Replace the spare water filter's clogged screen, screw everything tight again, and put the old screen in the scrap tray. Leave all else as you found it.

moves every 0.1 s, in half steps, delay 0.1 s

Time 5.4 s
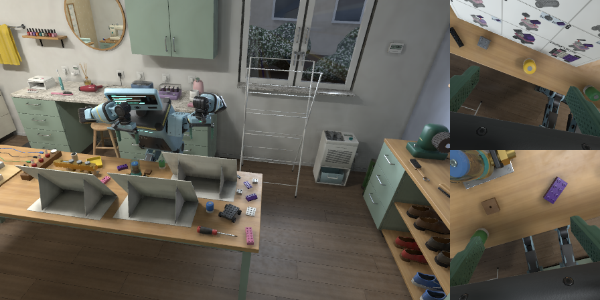C531 R357707618500600500403500524110e289676645 L472688604502600492400502497110e493665676

L524426479492470500500
L522426479490470500500
L523424481489472498500
L523424481491472498500
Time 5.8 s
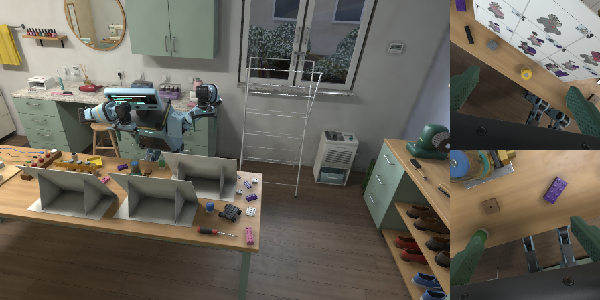C531 R357707617500600500403500524110e289676645 L477672599505599487403501474110e486656674

L519434482493474497500
L517448482493478497500
L514462487494484499500
L511472492496488499500
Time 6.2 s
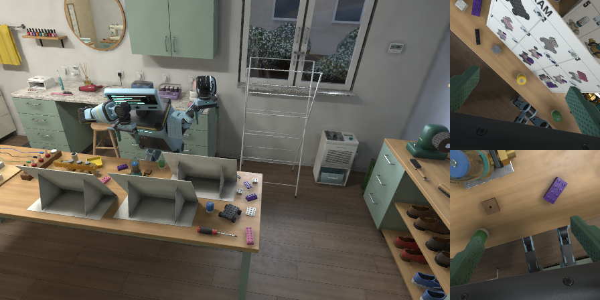C531 R357707617500600500403500524110e289676645 L481657595509598482410500456110e475648668

L505484497
hold
hold
hold
L500502500
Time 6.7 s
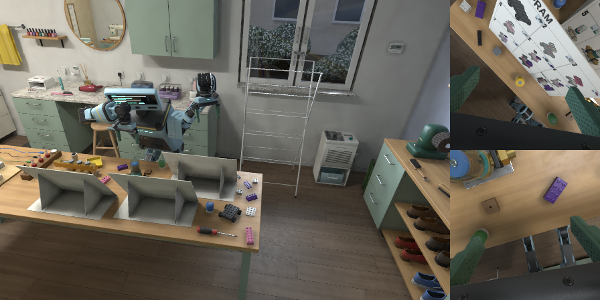C531 R357707618500600500403500524110e289676645 L482656595510598482411500454110e474647667

R500502500
Re498498500 Le501492506
Re498494500 Le504488509
Re496490501 L500500500e510486510
Re496488501 Le515486511
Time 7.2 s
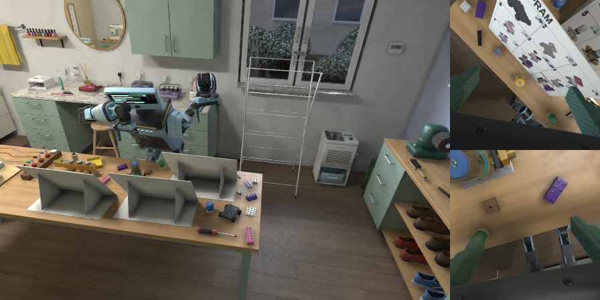C531 R357707617500600500403500524110e289676645 L482656595510598482411500454110e474646668

Re496488499 L500502498e515484511
Re496486499 Le517482513
Re494484501 L500502500e519478512
R500502500e494482501 Le519478514
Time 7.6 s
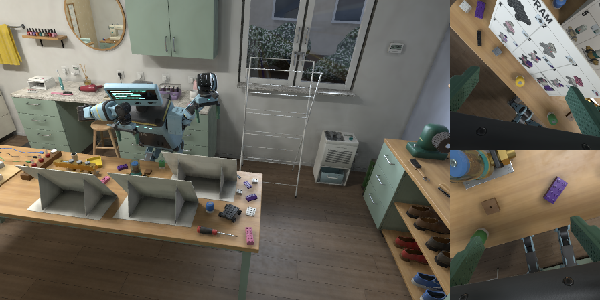C531 R357707618500600500403500524110e288673645 L481656594510598482411500454110e477643670

R500502500e494480501 Le519476512
Re494480501 Le519476512
Re496480501 Le518476510
Re496482501 Le518476510
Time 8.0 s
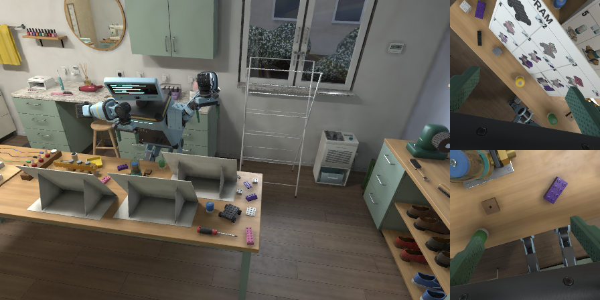C531 R357707618500600500403500524110e287668645 L482656595510598482411500454110e481637673

Re496480501 Le518476509
Re496478501 Le518476509
Re496478501 Le516474509
Re498478500 Le516474509
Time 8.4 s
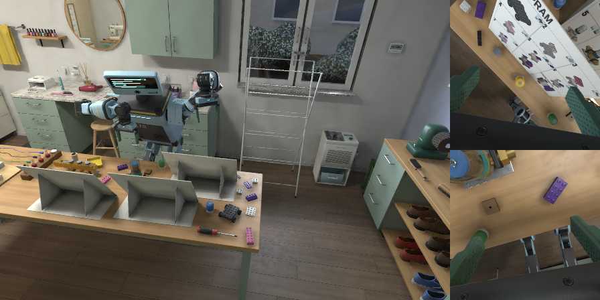C531 R357707617500600500403500524110e286664645 L482656595510598482411500454110e485632675

Re498478502 Le516474507
Re498478502 Le516474507
Re499476504 Le516472507
Re499474504 Le515470505
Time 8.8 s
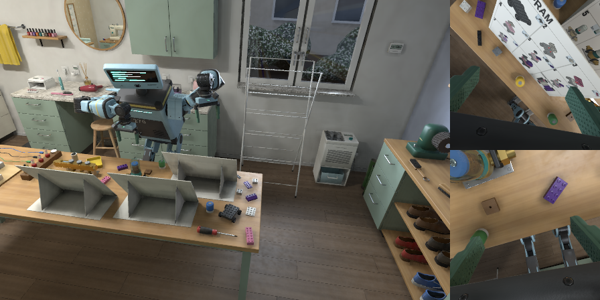C531 R357707618500600500403500524110e286659646 L482656595510598482411500454110e489626677

Re501472506 Le515468505
R500500500e502472508 L500500500e513470505
Re501478506 Le509474504
Re501484506 Le507482503
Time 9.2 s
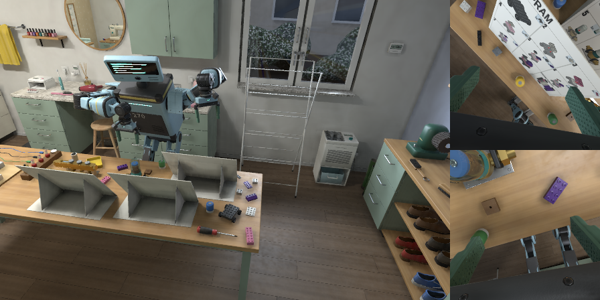C531 R357707617500600500403500524110e286653647 L482656595510598482411500454110e492620678

R500498500e501486504 L500498500e507486503
hold
R500496500e501490504 L500496502e503490504
hold
